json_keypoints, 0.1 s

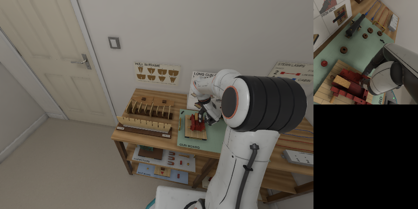R 582 -66 881, 1 20 -98, -9 -98 -20, 0, tips 21 55 176, 23 80 177, 9 64 89, -14 61 80, -31 60 72. Base. Camera 23 167 1538, 71 9 -70, 13 -99 0
{"arm": {"points": [580.3, -89.6, 998.9, 582.8, -56.1, 883.3, 580.9, -75.6, 879.3], "thumb": [21.0, 55.0, 176.0], "index": [22.8, 80.2, 177.4], "middle": [9.2, 63.7, 89.1], "ring": [-14.1, 60.8, 79.7], "little": [-31.3, 59.6, 72.2]}, "base": [0.0, 0.0, 0.000]}

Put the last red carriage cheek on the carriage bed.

{"arm": {"points": [581.0, -74.0, 999.5, 582.8, -51.9, 881.2, 580.9, -71.7, 879.1], "thumb": [23.1, 73.3, 169.7], "index": [25.6, 63.0, 170.8], "middle": [9.1, 63.6, 88.8], "ring": [-14.8, 60.4, 79.7], "little": [-30.8, 59.7, 72.4]}, "base": [-0.1, -0.1, 0.000]}
